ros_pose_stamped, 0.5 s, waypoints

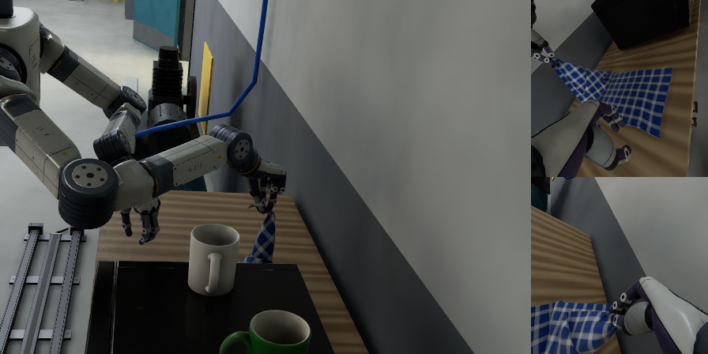R 657 -215 237, 25 0 -97, 69 70 17, 0, tips 14 37 125, 25 48 125, 6 51 126, -11 43 56, -22 42 51. L 376 -90 86, 0 1 -100, -75 66 1, 32, tips 15 -23 124, 24 -70 125, 6 -70 125, -10 -40 66, -22 -39 59. Base. Camera 337 -1546 860, 21 90 -38, 98 -18 12
right_pose: {position: {x: 0.6574, y: -0.2148, z: 0.2368}, orientation: {x: 0.382, y: 0.916, z: 0.046, w: 0.116}}
right_gripper: {position: 0.0000}
right_thumb: {thumb_x: 0.0138, thumb_y: 0.0373, thumb_z: 0.1252}
right_index: {index_x: 0.0248, index_y: 0.0485, index_z: 0.1252}
right_middle: {middle_x: 0.0060, middle_y: 0.0511, middle_z: 0.1257}
right_ring: {ring_x: -0.0105, ring_y: 0.0427, ring_z: 0.0557}
right_little: {little_x: -0.0221, little_y: 0.0418, little_z: 0.0510}
left_pose: {position: {x: 0.3764, y: -0.0904, z: 0.0860}, orientation: {x: 0.411, y: -0.912, z: -0.003, w: 0.001}}
left_gripper: {position: 0.0321}
left_thumb: {thumb_x: 0.0151, thumb_y: -0.0230, thumb_z: 0.1239}
left_index: {index_x: 0.0238, index_y: -0.0702, index_z: 0.1250}
left_middle: {middle_x: 0.0058, middle_y: -0.0700, middle_z: 0.1254}
left_ring: {ring_x: -0.0099, ring_y: -0.0398, ring_z: 0.0656}
left_little: {little_x: -0.0217, little_y: -0.0386, little_z: 0.0595}
base: {forward: 0.0000, left: 0.0000, turn_left: 0.000}

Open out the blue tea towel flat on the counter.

right_pose: {position: {x: 0.6619, y: -0.2157, z: 0.2392}, orientation: {x: 0.382, y: 0.915, z: 0.047, w: 0.121}}
right_thumb: {thumb_x: 0.0171, thumb_y: 0.0592, thumb_z: 0.1174}
right_index: {index_x: 0.0209, index_y: 0.0389, index_z: 0.1213}
right_middle: {middle_x: 0.0055, middle_y: 0.0429, middle_z: 0.1215}
right_ring: {ring_x: -0.0107, ring_y: 0.0426, ring_z: 0.0557}
right_little: {little_x: -0.0214, little_y: 0.0413, little_z: 0.0507}
left_pose: {position: {x: 0.3745, y: -0.1542, z: 0.0539}, orientation: {x: 0.379, y: -0.925, z: 0.002, w: 0.000}}
left_thumb: {thumb_x: 0.0152, thumb_y: -0.0229, thumb_z: 0.1239}
left_index: {index_x: 0.0238, index_y: -0.0694, index_z: 0.1250}
left_middle: {middle_x: 0.0058, middle_y: -0.0694, middle_z: 0.1249}
left_ring: {ring_x: -0.0100, ring_y: -0.0399, ring_z: 0.0659}
left_little: {little_x: -0.0213, little_y: -0.0389, little_z: 0.0602}
base: {forward: 0.0000, left: 0.0001, turn_left: 0.000}
